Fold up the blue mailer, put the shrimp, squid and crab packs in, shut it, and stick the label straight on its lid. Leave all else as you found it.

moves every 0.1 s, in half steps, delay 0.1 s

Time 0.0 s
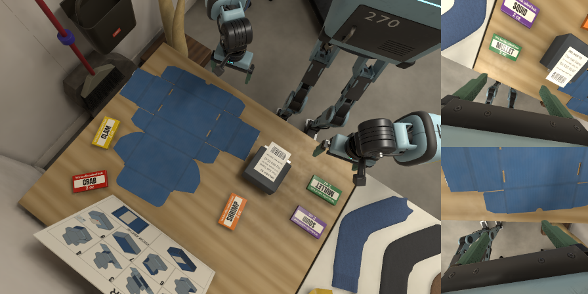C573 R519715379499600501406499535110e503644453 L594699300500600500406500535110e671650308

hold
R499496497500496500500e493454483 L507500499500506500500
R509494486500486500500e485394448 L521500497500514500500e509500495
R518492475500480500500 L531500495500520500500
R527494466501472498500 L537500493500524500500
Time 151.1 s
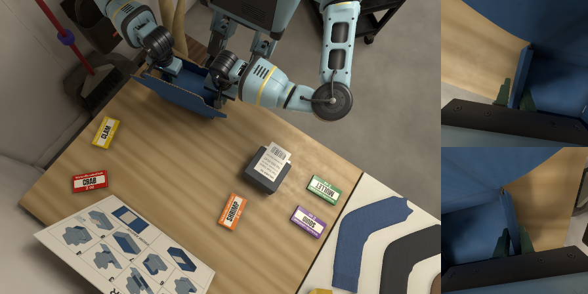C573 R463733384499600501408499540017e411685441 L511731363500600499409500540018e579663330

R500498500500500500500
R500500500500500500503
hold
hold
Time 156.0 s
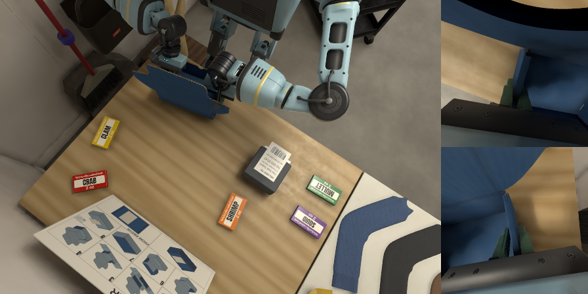C573 R461736380481587455408499538019e410688452 L510733363500600499408500538008e578664331

hold
hold
L498500501
hold
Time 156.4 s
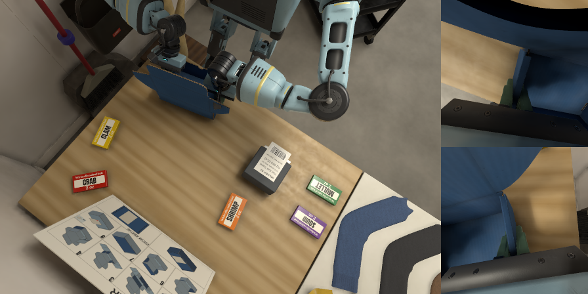C573 R460736380480587455408499538009e409688452 L510733363500600499408501538008e578664331

hold
hold
hold
R502504499498500501507
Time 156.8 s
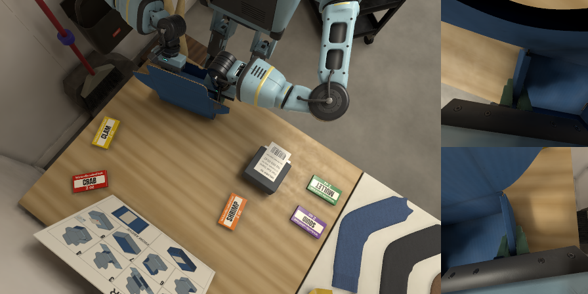C573 R460736380480587455408499538009e409688452 L510733363500600499408501538008e578664331

R500506500
R500510500
R498514501
R498518501500500500500
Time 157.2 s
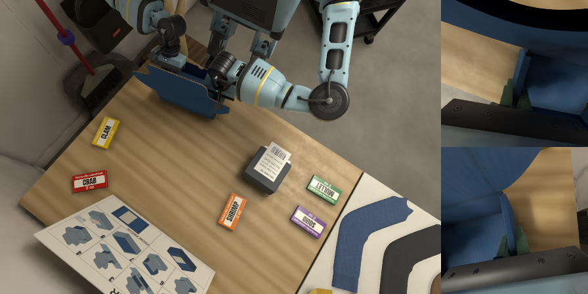C573 R460736380480587455408499538009e409688453 L510733363500600499408501538008e578664331

R498522501
R500526500
R500528500
R500530500
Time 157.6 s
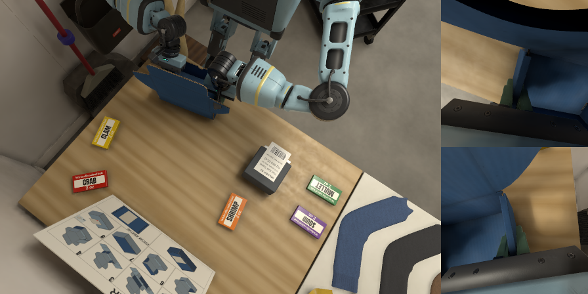C573 R460737380480587455408499538009e409688453 L510733363500600499408501538008e578664331

R498532501500500500507
R498532501
R497532499
hold
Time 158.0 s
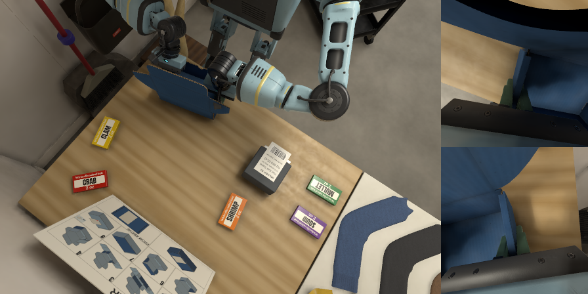C573 R460738380481588456408499538010e410689453 L510733363500600499408501538008e578664331

hold
hold
hold
hold
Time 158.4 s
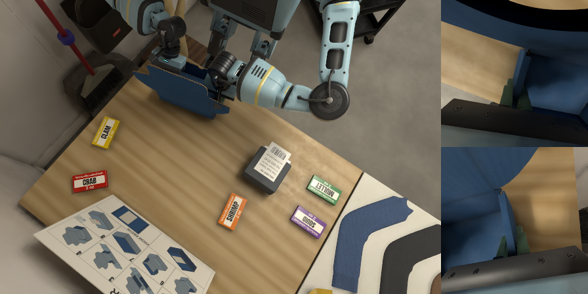C573 R460738380481588456408499538010e410689453 L510733363500600499408501538008e578664331

R497530499497500504490
R496530500498500505500
R496530500499500507500
R493530499500500509500
hold
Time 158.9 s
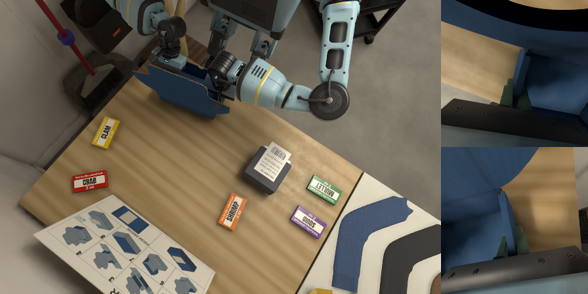C573 R460738380480588456407498538009e410689452 L510733363500600499408501538008e578664331

R493532499
hold
R494534501
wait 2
R496526500498502505517
R496516500497502504500
R497508499496502502500
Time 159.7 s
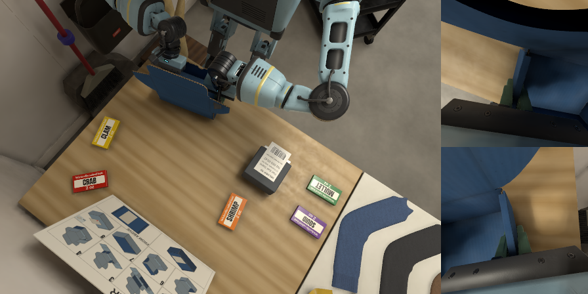C573 R460738380480588457407498538021e410689452 L510733363500600499408501538008e578664331

R496502497494502501500
R497496499
R499492503496500500500e496494500
R503488505
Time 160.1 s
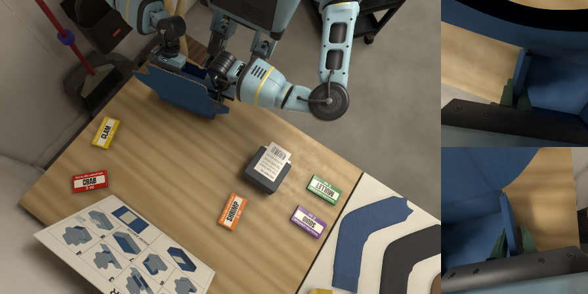C573 R460736380481587455408499538026e409688453 L510733364500600499408501538008e578664331

R503486505
R503492505
hold
hold
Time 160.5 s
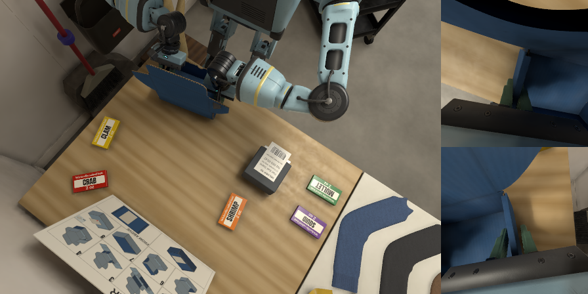C573 R460734381481587455407499538026e409688453 L510733363500600499408501538008e578664331

R500502500
R500498500503500501500
R500484500513500495500
R501468502522500490500
R501460502528500489500
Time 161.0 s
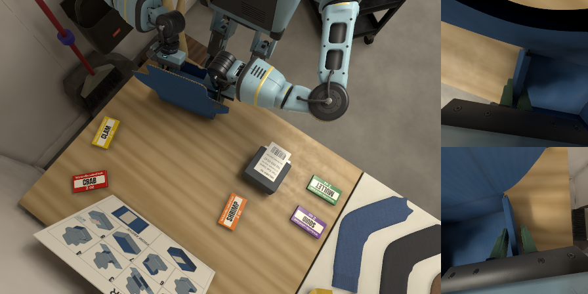C573 R460732381482590460408499538026e408687452 L510733363500600499408501538008e578664331

R502460504528500489500
R502458504528500489500
R502458504528500489500
R502458504530500488500e498474462
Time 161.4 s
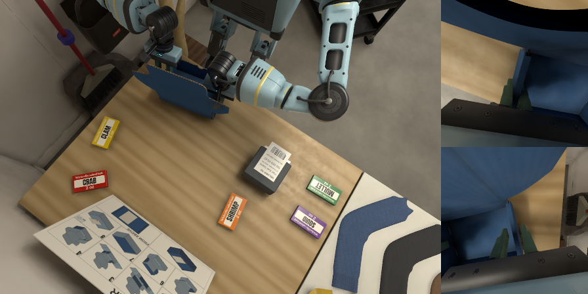C573 R461722382490597479407499538026e408683444 L510733363500600499408501538008e578664331

R498460505527502487500e492464465 L500500500
R486462508517510493500e480456484 L498498496
R473466513507520496500e471454502 L497496490
R460466515504526498500e467452518 L495494482
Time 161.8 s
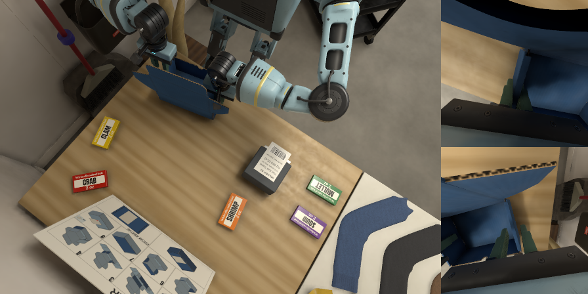C573 R458713384496600495410499544026e404673438 L509733362500600499408501538008e578664331

R452468517502526499500 L494496476
R444468519501524497500 L489496467501500502500
R439472522503524496500 L488498461
R435472522502526499500 L487498455
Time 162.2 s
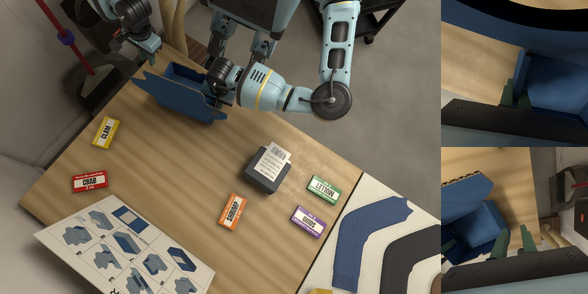C573 R448706387497600497419500559026e399668444 L508732357500600500408500538008e578663330

R431474524502524499500 L487498450
R427476524502524499500 L485498447
R423478526504526498500 L485500447498502501500
R423482526504526498500 L485502447
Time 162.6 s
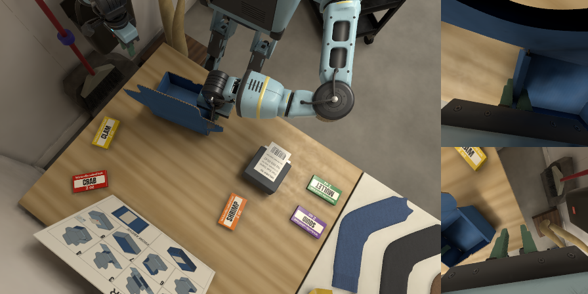C573 R433701393498600499431500573026e394662456 L505732346500600500408500539008e579661330

R420486525502524499500 L485500447e491488496
R422492524502524499500 L484498450
R426496527502524499500e492470552 L485500451
R429500528502524499500 L485502456
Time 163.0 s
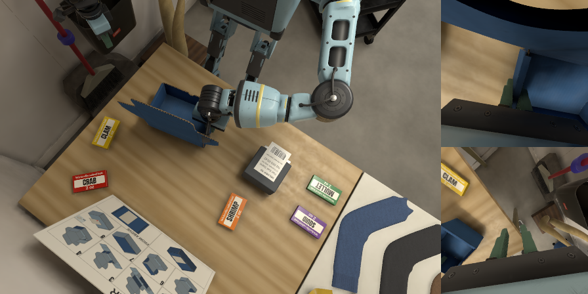C573 R416698398500600501446499584026e391656469 L501732335500600499408500539008e577659329

R436502524502524499500 L487504459501500502500
R459502516 L490504465
R485500506500504500500 L492504473
L494504481500502500500
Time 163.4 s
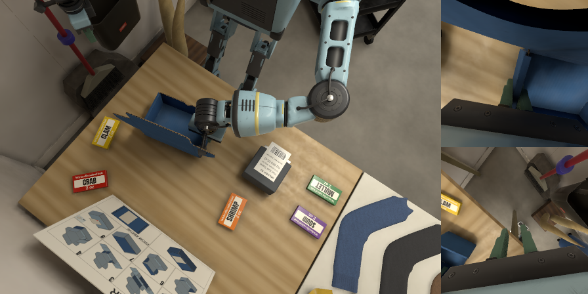C573 R405698402500600501457499591026e390652477 L499733326500600500408500539008e574659329

L497506486
hold
hold
hold
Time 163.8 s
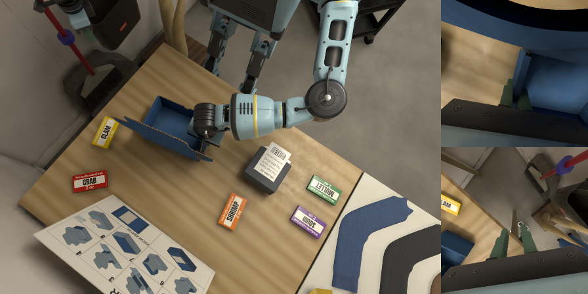C573 R405698402500600501458499591026e390652477 L498733324500600500408500540008e573659329

L500498500500500500521
L500494500
L498474501
L500454500
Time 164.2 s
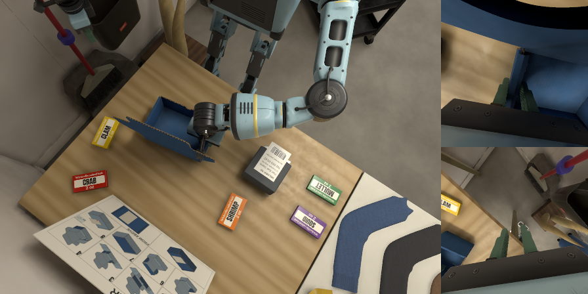C573 R405698402500600501458499591026e390652477 L498731324500600500409500540030e573659329

L502440499e507466492
L502440499
L505452497
R501502502 L512470498
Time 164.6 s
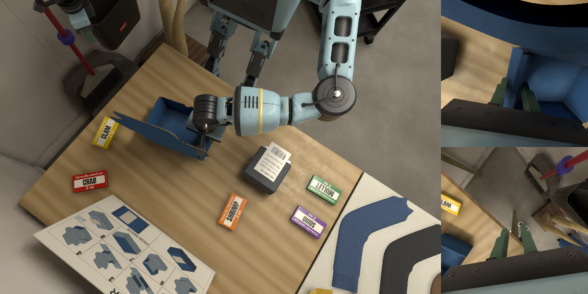C573 R405698402500600501458499591026e390651477 L498720324500600499409500540030e575653328

L515486494
L515500494
L510510497
L504516500
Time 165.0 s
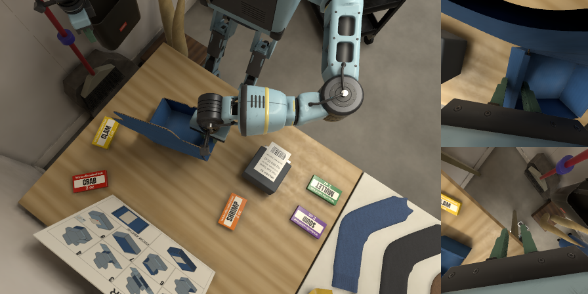C573 R405698402500600501458499591026e390651477 L502718322500600500408500540030e578652327

L500518500
L500516500
L500514500
L500512500
